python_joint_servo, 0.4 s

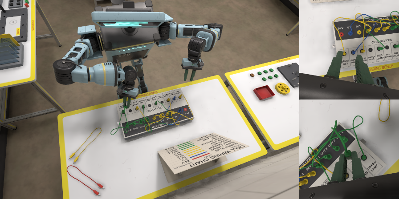R joints 142 27 -105 119 -102 92 -55, 497 -131 187, 46 -26 -85, -56 -83 -6, 12. L joints 138 65 -82 122 -85 87 -141, 474 266 283, 40 -15 -90, -35 -94 0, 28. Torso joints 381. Base. Camera 912 -181 1056, -42 20 -88, 31 95 7
right.servo_j([2.477, 0.470, -1.834, 2.071, -1.781, 1.603, -0.958])
right.gripper.move(0.012)
left.servo_j([2.417, 1.128, -1.431, 2.137, -1.481, 1.522, -2.453])
left.gripper.move(0.028)
torso.move(0.381)
base.move(0.000, 0.000, 0.000)

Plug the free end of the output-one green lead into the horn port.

right.servo_j([2.464, 0.421, -1.906, 2.237, -1.990, 1.596, -0.937])
right.gripper.move(0.000)
left.servo_j([2.415, 1.128, -1.432, 2.137, -1.482, 1.520, -2.454])
